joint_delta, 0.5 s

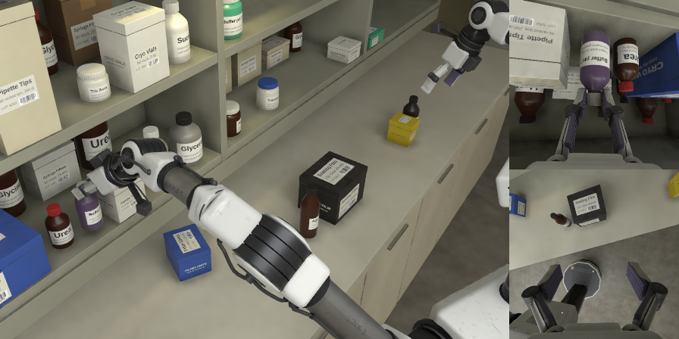R joints 168 5 69 6 -81 169, 553 -253 493, 31 17 -94, 17 -98 -12, 96. L joints 158 33 64 -53 -42 28, 664 637 431, 67 42 -61, -54 84 0, 25. Torso joints 566. Camera -265 770 1109, 70 -41 -58, -50 -86 1

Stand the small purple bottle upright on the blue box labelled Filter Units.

R498500498500500500500 L602464685327429787475
